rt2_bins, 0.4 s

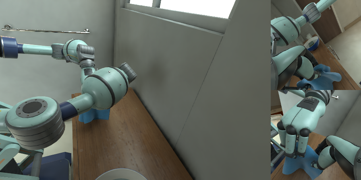R 567 -90 130, -33 -8 -94, 0 100 -9, 10, tips 15 32 125, 21 58 126, 4 57 126, -13 51 121. L 500 -92 159, 0 -16 -99, 0 99 -16, 11, tips 15 -32 125, 21 -59 126, 4 -59 125, -13 -53 122. Camera 473 -627 548, 37 76 -53, 92 -37 11

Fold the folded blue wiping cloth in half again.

0 137 128 144 121 81 132 255 127 127 128 128 128 128 128 128 128 128 128 128 128 128 128 128 128 128 255 128 128 128 128 128 128 128 128 128 128 128 128
